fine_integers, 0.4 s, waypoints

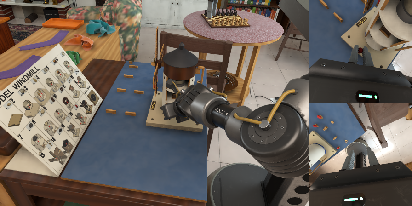R 361 -357 315, -1 1 -100, -39 -92 0, 37. L 483 133 92, 36 -56 -74, -84 -55 1, 14. Base. Camera 426 811 661, 13 -78 -61, -98 -18 1
36054,-35694,31483,-30739,6236,150,3666,48278,13344,9231,23302,-12604,8857,1436,0,0,0

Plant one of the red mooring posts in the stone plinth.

36073,-35738,31449,-30731,6237,159,3666,54553,12079,7150,23163,-12919,8823,0,2,2,-4
